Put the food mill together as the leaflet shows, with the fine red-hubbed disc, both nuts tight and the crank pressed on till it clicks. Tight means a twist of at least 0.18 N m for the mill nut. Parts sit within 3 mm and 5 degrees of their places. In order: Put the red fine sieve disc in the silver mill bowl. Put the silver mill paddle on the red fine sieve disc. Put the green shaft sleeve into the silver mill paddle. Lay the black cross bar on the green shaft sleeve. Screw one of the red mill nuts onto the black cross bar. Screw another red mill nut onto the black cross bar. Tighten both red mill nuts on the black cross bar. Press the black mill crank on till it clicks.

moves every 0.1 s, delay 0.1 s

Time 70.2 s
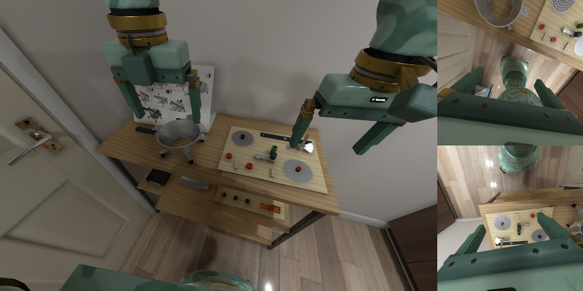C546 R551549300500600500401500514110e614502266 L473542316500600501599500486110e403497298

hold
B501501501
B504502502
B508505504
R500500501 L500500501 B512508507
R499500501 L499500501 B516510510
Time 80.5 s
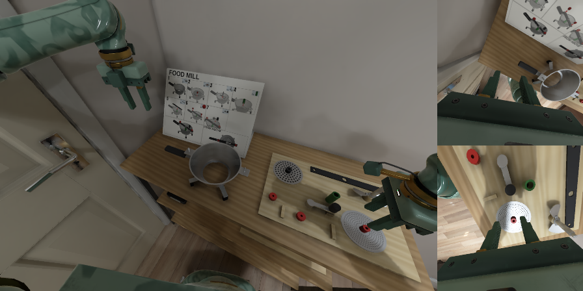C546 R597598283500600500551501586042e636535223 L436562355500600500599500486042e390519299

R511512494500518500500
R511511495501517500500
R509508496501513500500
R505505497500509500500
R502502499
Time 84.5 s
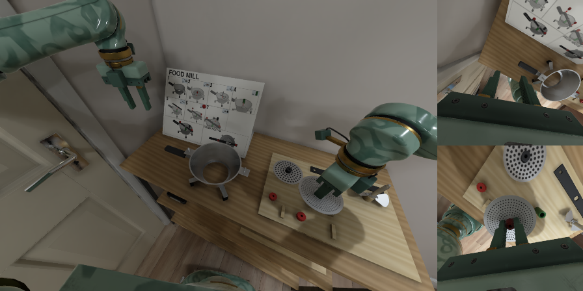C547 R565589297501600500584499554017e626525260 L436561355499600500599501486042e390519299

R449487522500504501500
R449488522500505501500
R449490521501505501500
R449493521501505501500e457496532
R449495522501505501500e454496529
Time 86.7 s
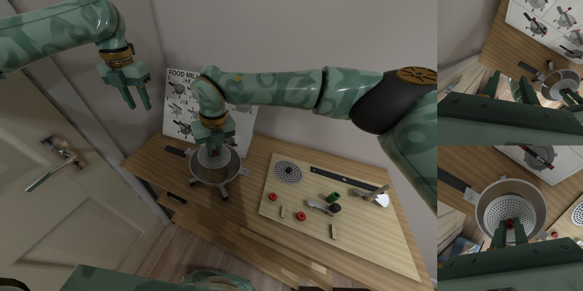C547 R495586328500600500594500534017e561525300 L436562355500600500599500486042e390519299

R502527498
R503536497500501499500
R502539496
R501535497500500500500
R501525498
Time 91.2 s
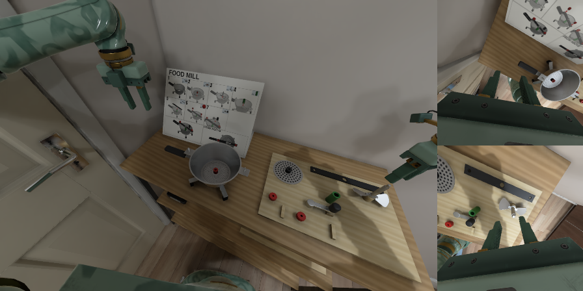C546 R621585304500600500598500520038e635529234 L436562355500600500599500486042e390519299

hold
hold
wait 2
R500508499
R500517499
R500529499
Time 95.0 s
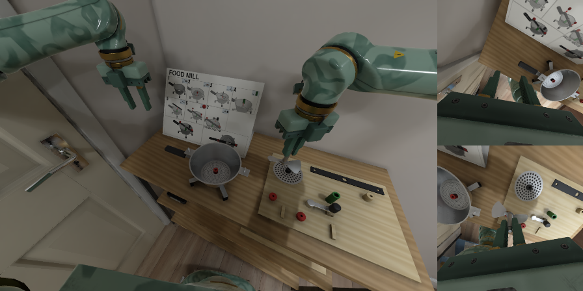C547 R544572317501600499598499518010e606515281 L436562355499600500599501486042e390519299

R444496509
R444498509
R445500508
R445502508501501501500
R449509508
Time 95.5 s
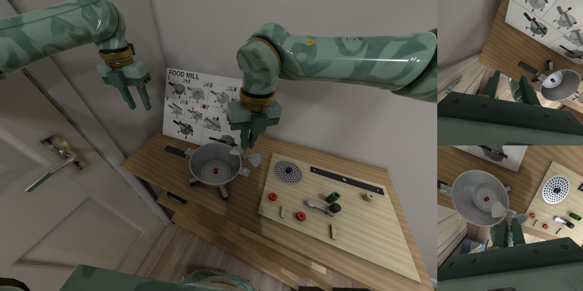C547 R516570321501600499598499518010e581514294 L436562355500600500599501486042e390519299

R456520507
R469526505
R485524503
R496516501
R500507500
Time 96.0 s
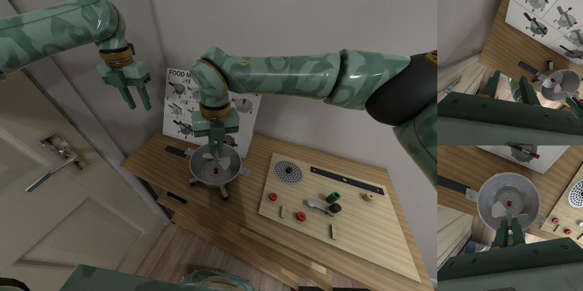C547 R497579324501600500598500517010e564520299 L436562355500600500599500486042e390519299

hold
hold
hold
hold
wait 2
R500508501
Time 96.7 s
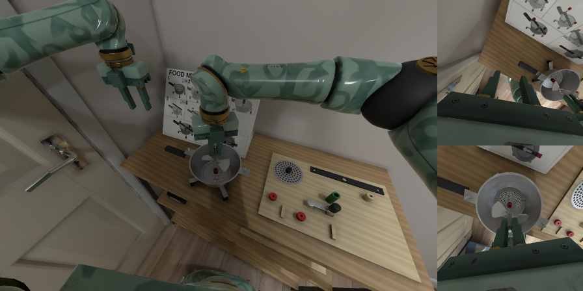C547 R496581325500600500598500517010e564522299 L436562355500600500599500486042e390519299

R500517503499499500500
R500525504
R500527504
R500522502
R500514499
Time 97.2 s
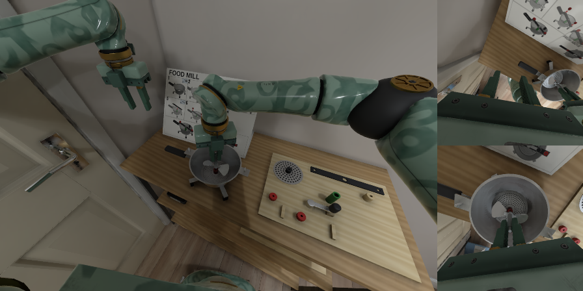C547 R496592327500600499598500518010e562527300 L436562355500600500599500486042e390519299

R500509499
R500508499
hold
R500501499
hold
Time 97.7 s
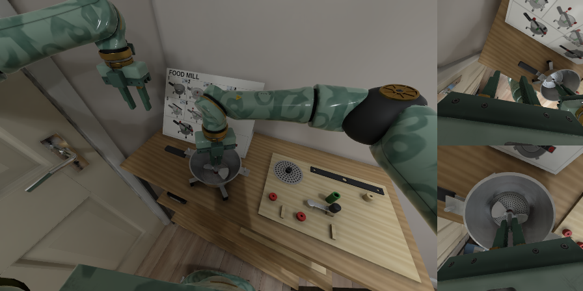C547 R496596326500600499598500518010e562531300 L436562355500600500599500486042e390519299

hold
R500500500500500500527
hold
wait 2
R500495499
R500488499
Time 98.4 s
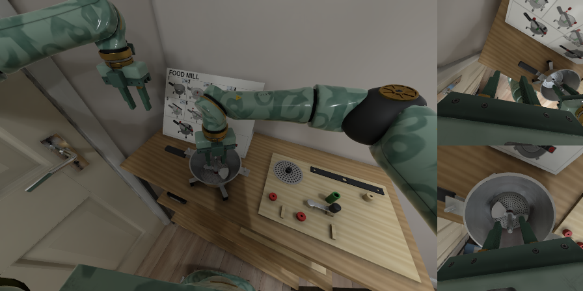C547 R496596327500600499598500518037e562531300 L436562355500600500599500486042e390519299

R504476499500500500506
R510464497
R522465494
R538479490
R550493488
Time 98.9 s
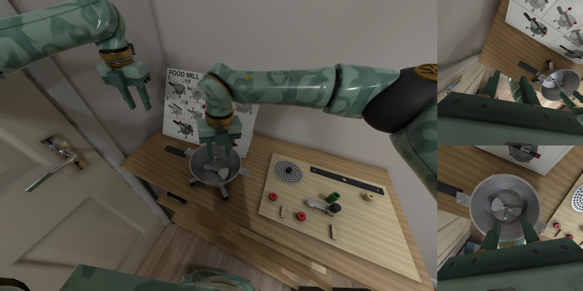C547 R501584325500600499598500518043e567523299 L436562355500600500599500486042e390519299

R555501487
R555504486
R554506486
R554507486
R554509486500499499500
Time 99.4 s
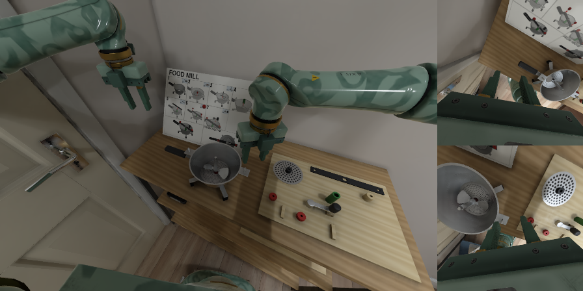C547 R527583319499600500598501518043e593521291 L436562355500600500599500486042e390519299

R554511486
R554512486
R554513487
R554513487
R553513486
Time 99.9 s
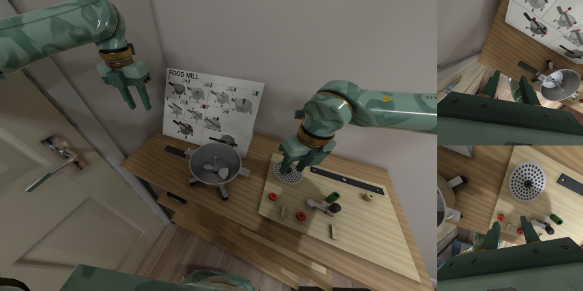C547 R555589312500600500598500519043e615524274 L436562355500600500599500486042e390519299

R553513486
R552513486
R551512487
R543510489
R531507492500499499500
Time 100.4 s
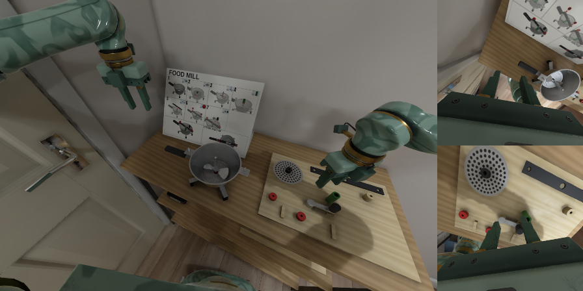C547 R582596305499600500598501519043e630529253 L436562355500600500599500486042e390519299

R517504495
R507502498
hold
hold
hold
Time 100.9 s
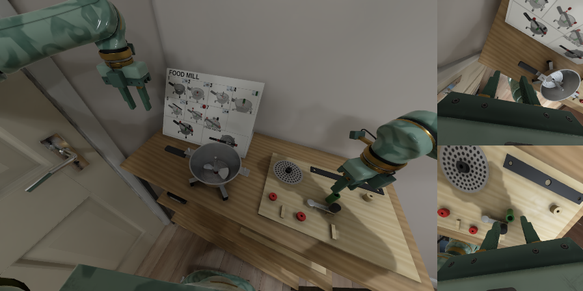C547 R591598303500600500598500520043e632530246 L436562355500600500599500486042e390519299

hold
R500506498
R500514497
R500523497500501500500
R500528497
R500524498
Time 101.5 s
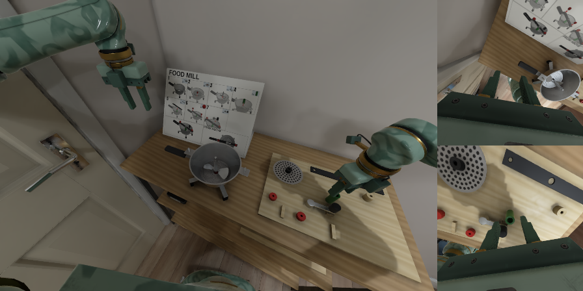C546 R591603303500600500598500519043e632532247 L436562355500600500599500486042e390519299

R500515499e499502503
R499506499
hold
R500500500
hold
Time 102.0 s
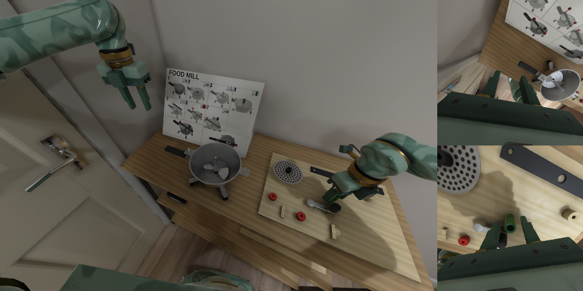C547 R590611302500600500598500519043e632534248 L436562355500600500599500486042e390519299

hold
hold
R500499499500500500460
R500499499500500500460
R500499499500500500460
R500500500500500500490
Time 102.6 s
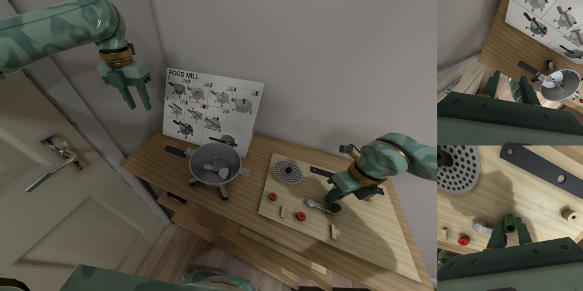C547 R590611302500600500598500519021e632534248 L436562355500600500599500486042e390519299

R500495500500500500490
R500487500500500500490
R499474500
R497460500
R487454503
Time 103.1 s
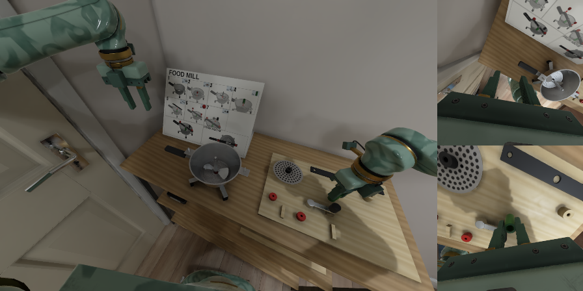C547 R590605302500600500598500519021e632532246 L436562355500600500599500486042e390519299

R472459507
R458470510
R449480511e480485540
R445486512500500501500e475487543
R445488512e471490543
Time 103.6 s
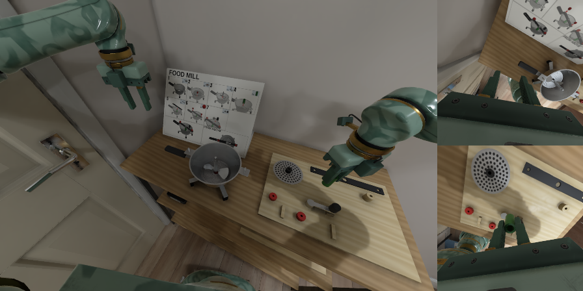C547 R575588306501600500598499519021e627525257 L436562355499600500599501486042e390519299

R445488512e469493541
R444488512e466493539
R444489512e462492537
R444489511
R445491511
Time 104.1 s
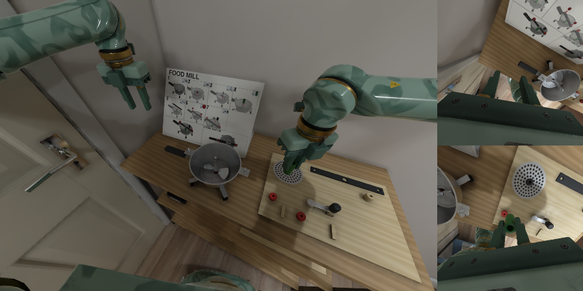C547 R546581312501600499598500519021e609519279 L436562355499600500599501486042e390519299

R445493512
R444495513
R443497512
R444498512
R446498512
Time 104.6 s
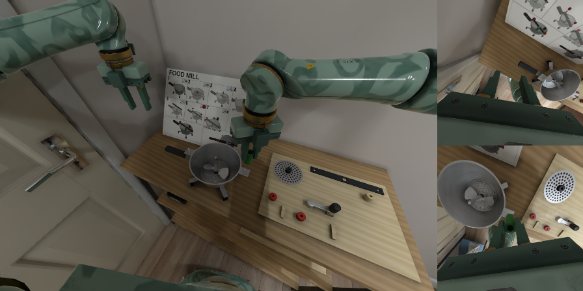C547 R518578318501600499598499519021e584518294 L436562355499600500599501486042e390519299

R455499510
R467499507
R481499504
hold
R499500501
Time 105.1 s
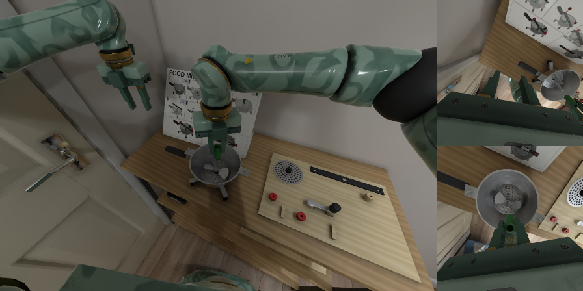C547 R497577323500600499598500519021e564518298 L436562355500600500599500486042e390519299

hold
hold
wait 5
R501499499
hold
hold
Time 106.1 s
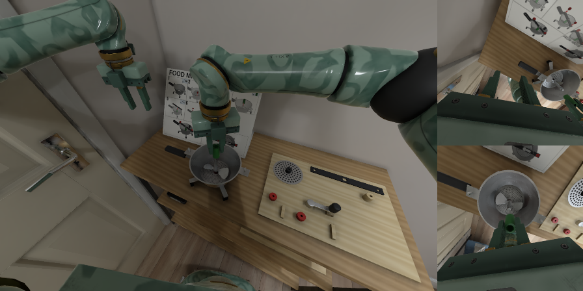C547 R497577323500600500598500519021e564518298 L436562355500600500599500486042e390519299

hold
R499504505
R499508510
R499513508
R499516504
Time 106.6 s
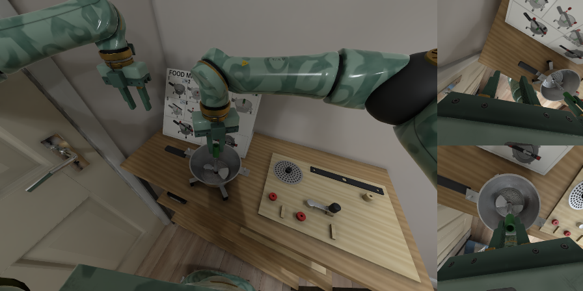C547 R497580326500600499598500519021e563519299 L436562355500600500599500486042e390519299

R500516501
R500514500
R500518499
R500525499
R500528499
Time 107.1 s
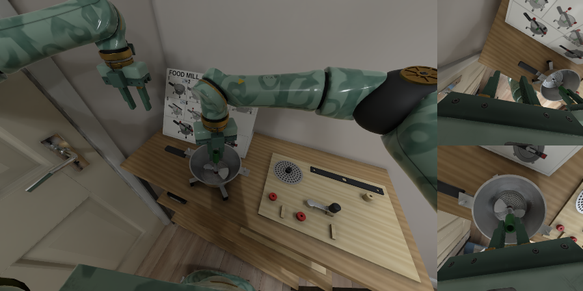C547 R497589326500600499598500519021e563524300 L436562355500600500599500486042e390519299

R500527500
R500519499
R500511499
R500505500
R500502500500499500500
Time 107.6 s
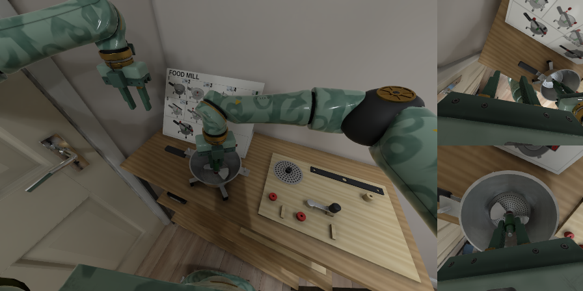C547 R497600326500600499598500519021e562531300 L436562355500600500599500486042e390519299

hold
hold
R500500499500500500523
hold
hold
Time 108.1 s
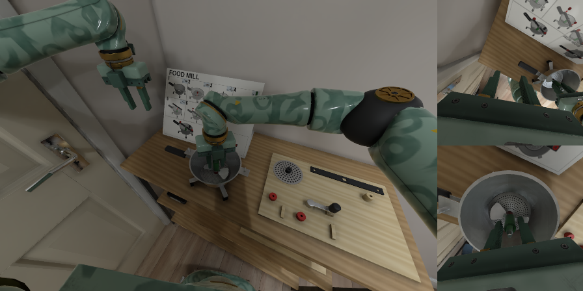C547 R497600326500600499598500520044e562532300 L436562355500600500599500486042e390519299

hold
R500498500
R500491500
R500481500
R503467500500499500500
R508458499500498500496
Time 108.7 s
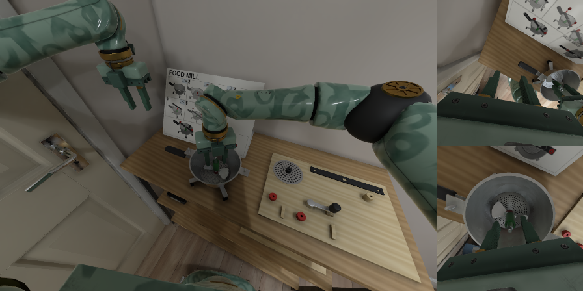C547 R497595326500600499598500520044e562529300 L436562355500600500599500486042e390519299

R525464499500494500500
R542478498500491500500
R553493499499489500500
R556502498499488500500
R557506498499487500500
